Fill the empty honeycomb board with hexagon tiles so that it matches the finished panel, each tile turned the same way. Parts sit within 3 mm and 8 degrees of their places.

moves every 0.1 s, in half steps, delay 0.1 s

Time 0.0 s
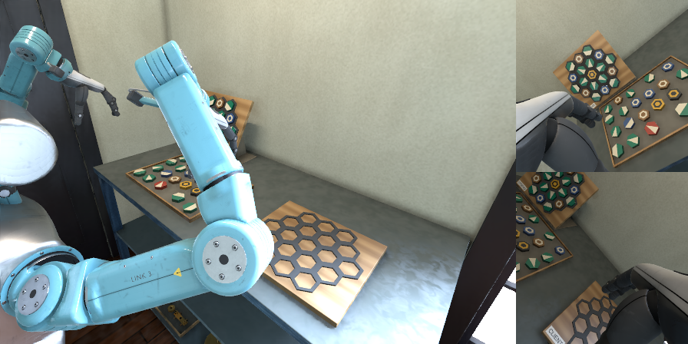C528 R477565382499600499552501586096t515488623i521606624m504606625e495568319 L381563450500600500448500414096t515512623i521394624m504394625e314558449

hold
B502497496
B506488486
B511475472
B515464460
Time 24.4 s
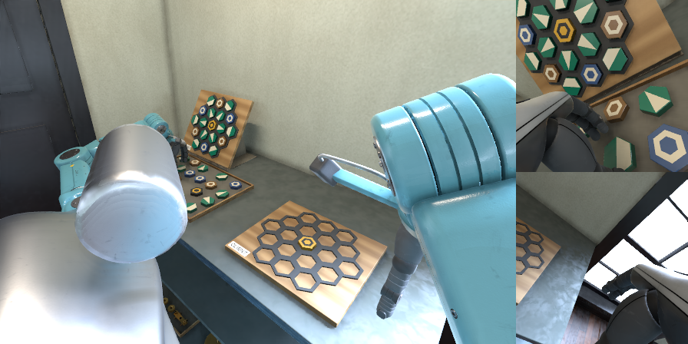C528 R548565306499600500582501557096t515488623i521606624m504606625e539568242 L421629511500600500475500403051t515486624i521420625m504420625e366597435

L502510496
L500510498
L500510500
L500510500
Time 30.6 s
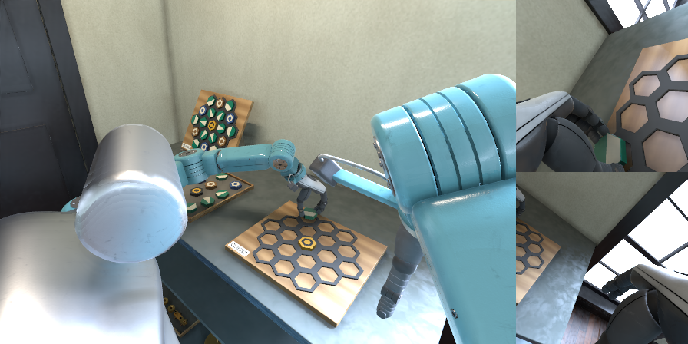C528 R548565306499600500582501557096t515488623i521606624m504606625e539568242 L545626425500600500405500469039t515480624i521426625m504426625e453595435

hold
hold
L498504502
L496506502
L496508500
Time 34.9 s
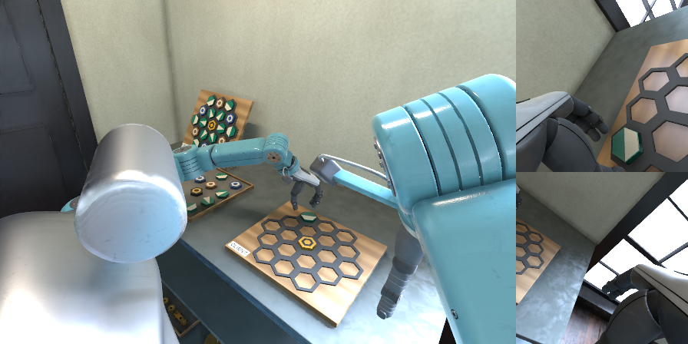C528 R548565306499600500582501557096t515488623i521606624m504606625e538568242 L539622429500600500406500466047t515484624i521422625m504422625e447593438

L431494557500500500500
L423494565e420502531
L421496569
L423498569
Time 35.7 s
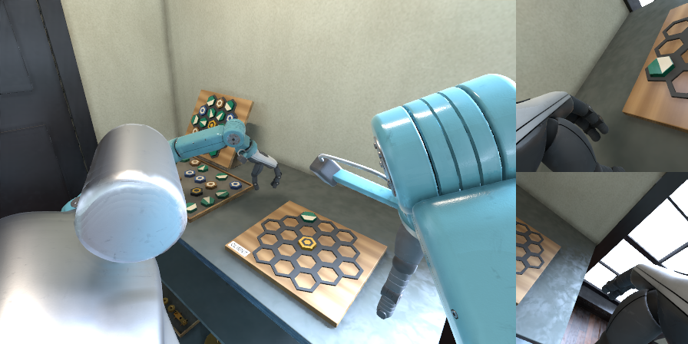C528 R548565306499600500582501557096t515488623i521606624m504606625e538568242 L508621456501600500406501466047t515484624i521422625m504422625e416596449

L429504559
L436502553
L442502547
L450504542
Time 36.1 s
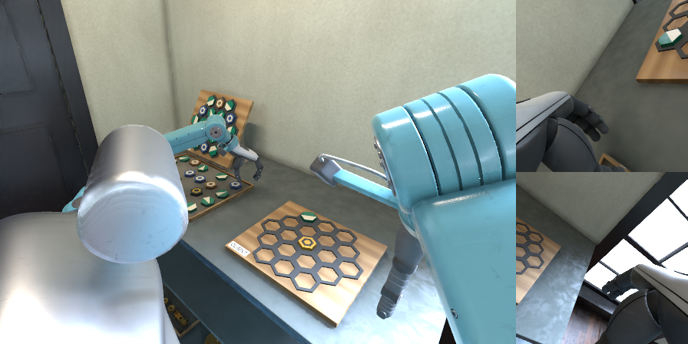C528 R548565306499600500582501557096t515488623i521606624m504606625e539569242 L492621469501600500406501467047t515484624i521422625m504422625e402597449

L462508534
L474512524
L484516514
L490520508
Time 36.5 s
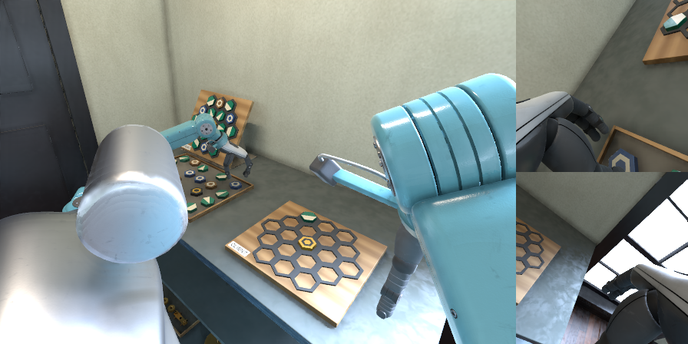C528 R548565306499600500582501557096t515488623i521606624m504606625e539569242 L483623476501600500406501467047t515484624i521422625m504422625e395598448

L496522504
L500522502
L500518502
L500512502
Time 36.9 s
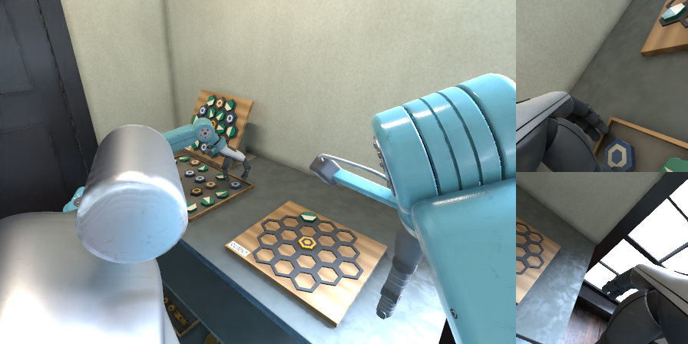C528 R548565306499600500582501557096t515488623i521606624m504606625e539569242 L482627477501600500406501467047t515484624i521422625m504422625e394599447

L500506500
hold
hold
L500502500t500503500i500497500m500497500
L500504500502502502500
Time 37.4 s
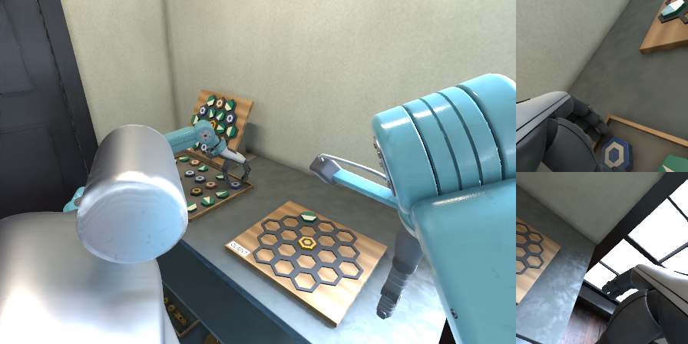C528 R548565306499600500582501557096t515488623i521606624m504606625e539569242 L482629477501600500406501467047t515484624i521422625m504422625e393599447

L500506500502504502500
L500510500
L500510502
L500510502
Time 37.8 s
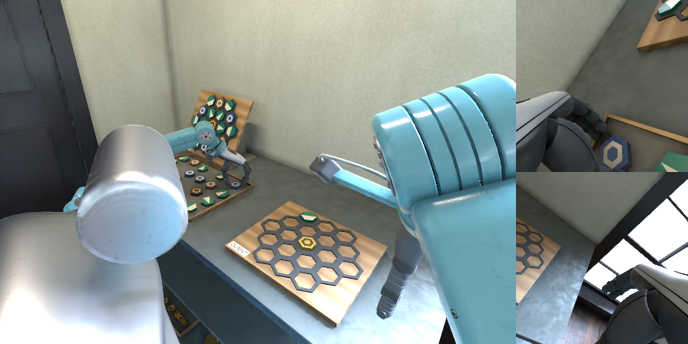C528 R548565306499600500582501557096t515488623i521606624m504606625e539569242 L482630477500600501405500468052t515487624i521419625m504419625e394600447

L500510500
L500510500
L500508500
hold
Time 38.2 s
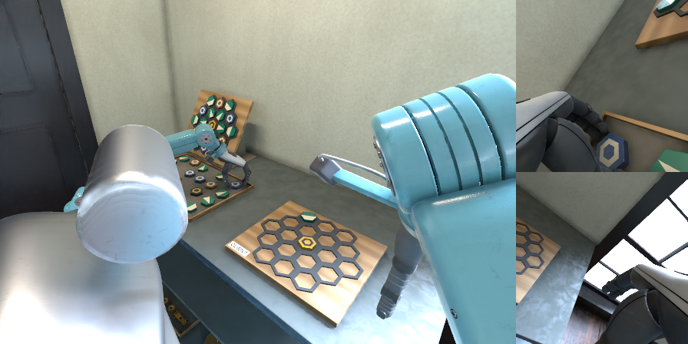C528 R548565306499600500582501557096t515488623i521606624m504606625e539569242 L482632477500600501405500468053t515487624i521419625m504419625e393600447

L500504498
hold
hold
hold
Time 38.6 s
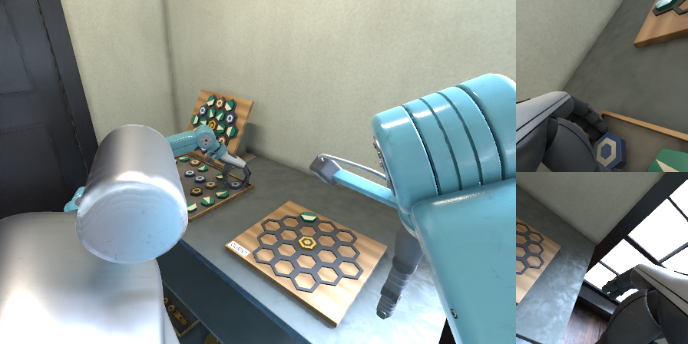C528 R548565306499600500582501557096t515488623i521606624m504606625e539569242 L482633477500600501405500468053t515487624i521419625m504419625e393600447

Lt500494500i500505500m500505500
hold
Li500505500m500505500
Lt500497500i500505500m500505500
Lt500497500i500505500m500505500
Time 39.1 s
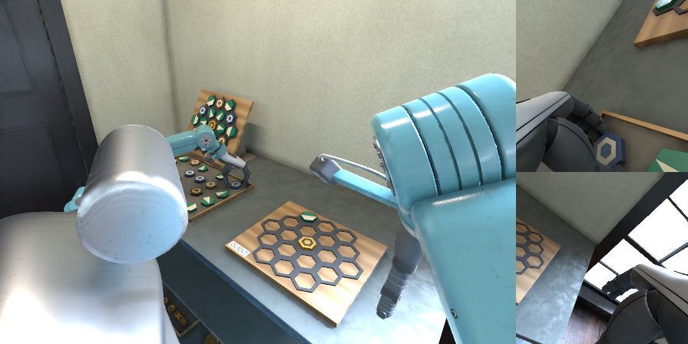C528 R548565306499600500582501557096t515488623i521606624m504606625e539569242 L482633477500600501405500468044t515482624i521423625m504423625e393600447

Lt501500500i499500500m501500500
Lt501494500i500502500m500500499
Lt501489499i500505499m500502499
Lt501487498i500508498m500503499
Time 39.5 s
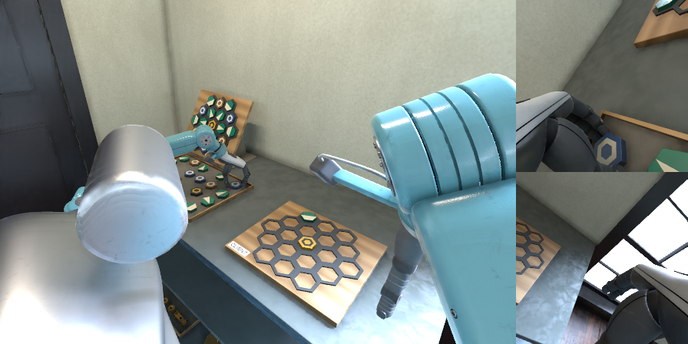C528 R548565306499600500582501557096t515488623i521606624m504606625e539569242 L482633477500600501405500468042t515482624i521425626m504425625e393600447

Lm500504499
Lt500487497i500509498m500506499
Lt500487498
hold
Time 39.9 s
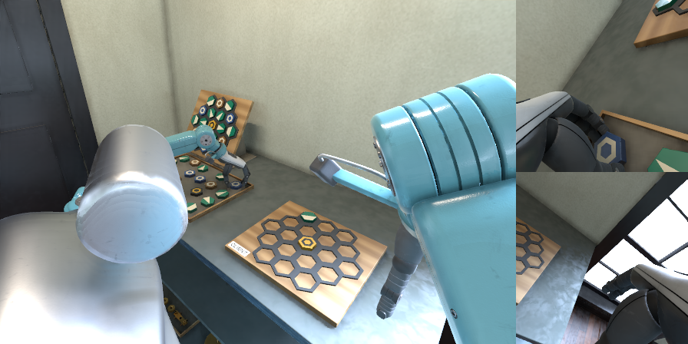C528 R548565306499600500582501557096t515488623i521606624m504606625e539569242 L482633477500600501405500468039t515480624i521426625m504426625e393600447

hold
L500494500
L500488500
L500478500
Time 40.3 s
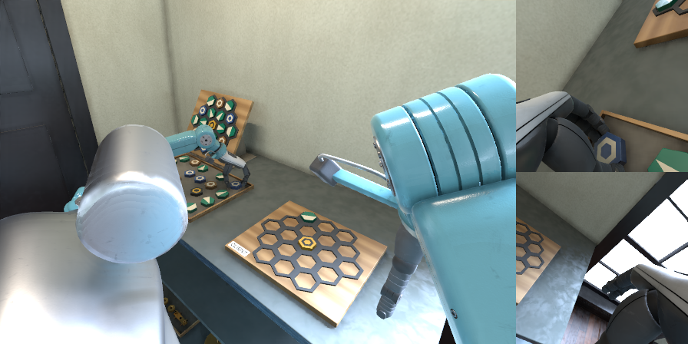C528 R548565306499600500582501557096t515488623i521606624m504606625e539569242 L482633477500600501405500468039t515480624i522426625m504426625e393600447

L500470500
L504466494e506486500
L510468484
L522474472
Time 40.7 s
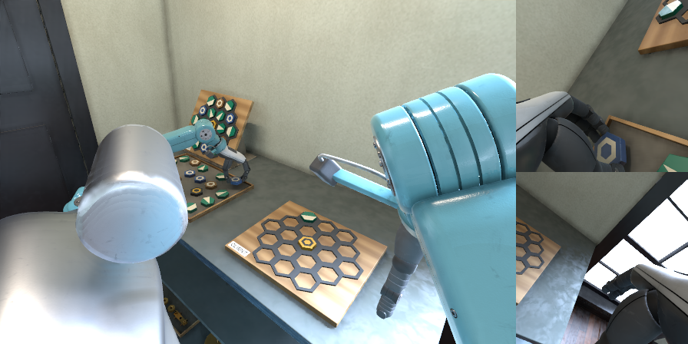C528 R548565306499600499582501557096t515488623i521606624m504606625e538568242 L482627477500600501405500468039t515480624i522426625m504426625e394599447

L534482462
L546484448
L555484436
L563488425e550490504
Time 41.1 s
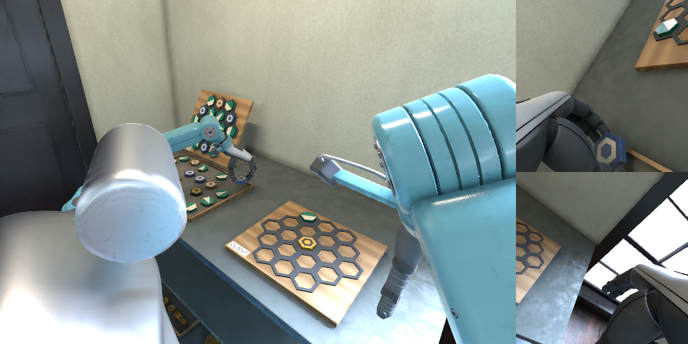C528 R548565306499600499582501557096t515488623i521606624m504606625e538568241 L489623469500600501405500468039t515480624i522426625m504426625e400597448

L567490419498500498500
L569492417
L569494419
L567496419
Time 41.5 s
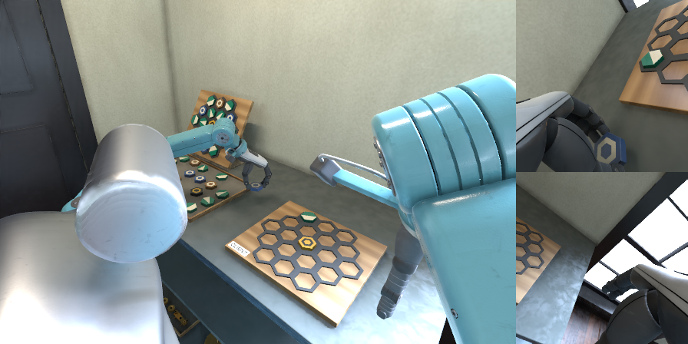C528 R548565306499600499582501557096t515488623i521606624m504606625e539568242 L501621454500600500405500468039t515480624i522426625m504426625e412596449

L565498419e572488489
L561500423
L557502430
L551506440
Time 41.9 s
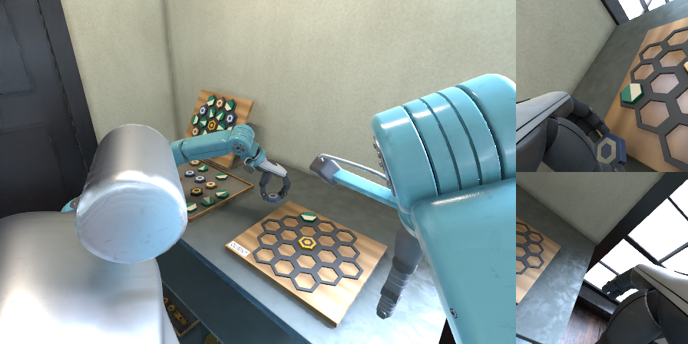C528 R548565306499600499582501557096t515488623i521606624m504606625e539568242 L517620435500600500405500468039t515480624i522426625m504426625e427594447

L542508446
L532510458
L526514470
L516520480e514502494
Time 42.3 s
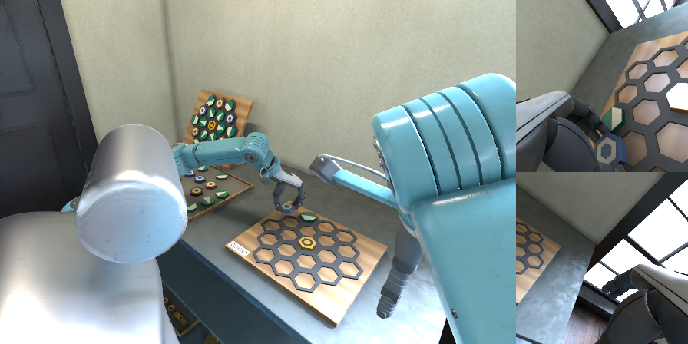C528 R548565306499600500582501557096t515488623i521606624m504606625e539568242 L527621423500600500405500468039t515480624i522426625m504426625e439594443

L508522486
L504520492
L502520498
L500516500
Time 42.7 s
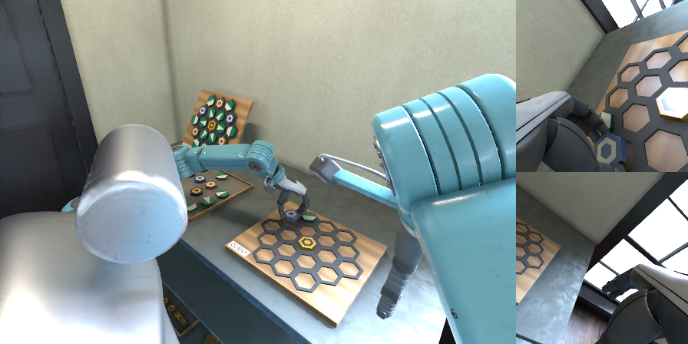C528 R548565306499600500582501557096t515488623i521606624m504606625e539568242 L529626420500600500405501468039t515480624i522426625m504426625e441595442

L498510502
L500504500
L500502500
hold
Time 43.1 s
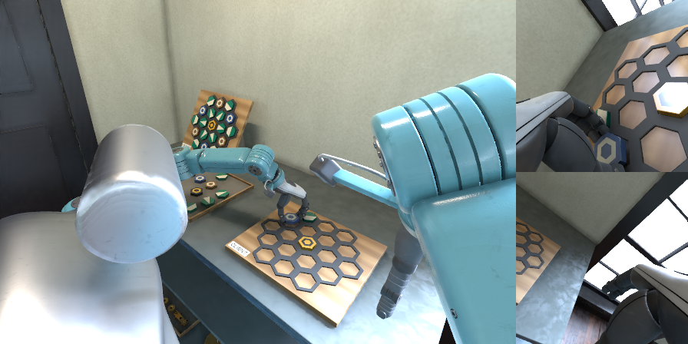C528 R548565306499600500582501557096t515488623i521606624m504606625e539568242 L529628420501600500405501468039t515480624i522426625m504426625e441596442

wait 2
L502500500
hold
L502502500
L500504500
L500506500
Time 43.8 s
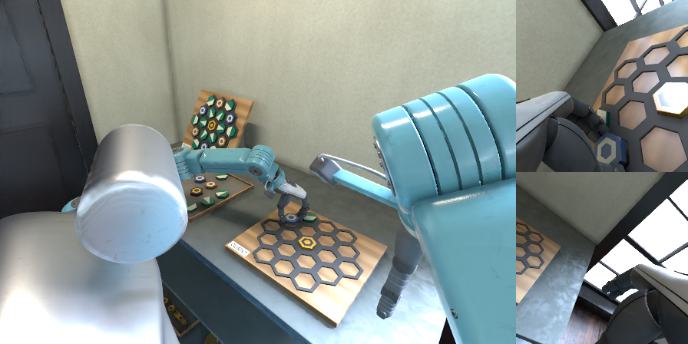C528 R548565306499600500582501557096t515488623i521606624m504606625e539568242 L530629420501600500405501468039t515480624i522426625m504426625e441597442

hold
L500502500
L500502498
hold
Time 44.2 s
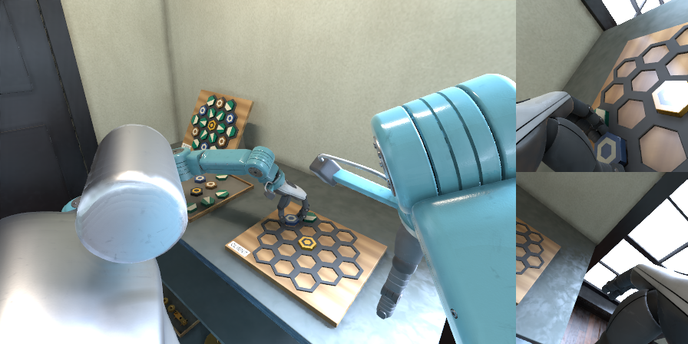C528 R548565306499600500582501557096t515488623i521606624m504606625e539568242 L530630420501600500405501468039t515480624i522426625m504426625e441597442

L500502500
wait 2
Lt501490498i499506499m500503499
Lt500497500i500502500m500501500
Lt500501500i500499500m500499500
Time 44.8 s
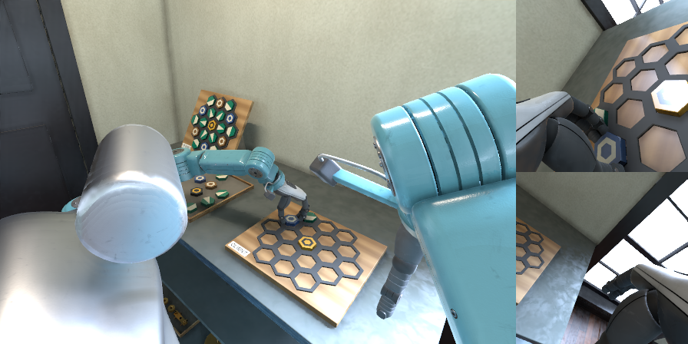C528 R548565306499600500582501557096t515488623i521606624m504606625e539568242 L530630420501600500405501468039t515480624i521426625m504426625e441597442

Lt500501500i500499500m500499500
Lt500502500i500498500m500498500
Lt500502500i500498500m500497500
Lt500503500i500498500
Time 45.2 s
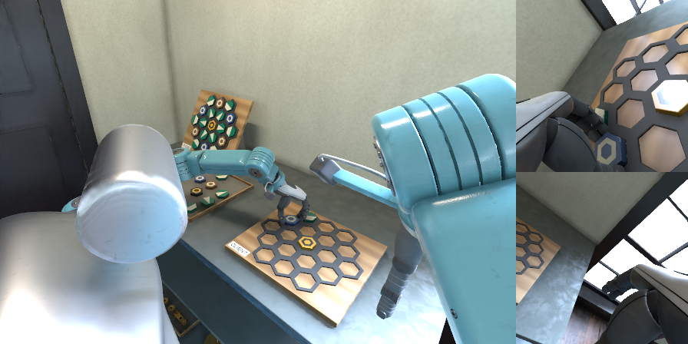C528 R548565306499600500582501557096t515488623i521606624m504606625e539568242 L530630420501600500405500468043t515482625i521424625m504424625e441597442

Lt500502500i500499500m500498500
Lm500498500
hold
Lm500498500
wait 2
L500496500
L500490500
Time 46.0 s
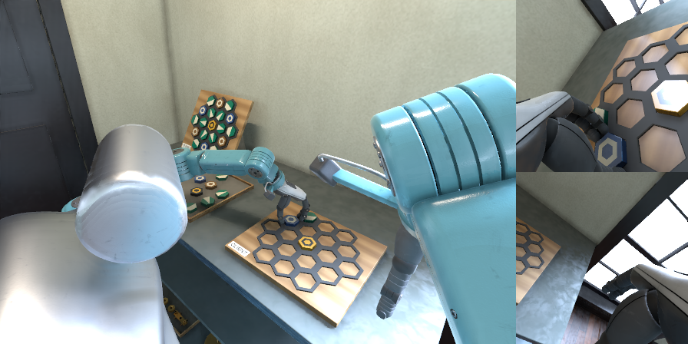C528 R548565306499600500582501557096t515488623i521606624m504606625e539568242 L530630420501600500405501468047t515485625i521423625m504422625e441597442

L498480500
L496472500m500501500
L492474506i500499500
L486482514
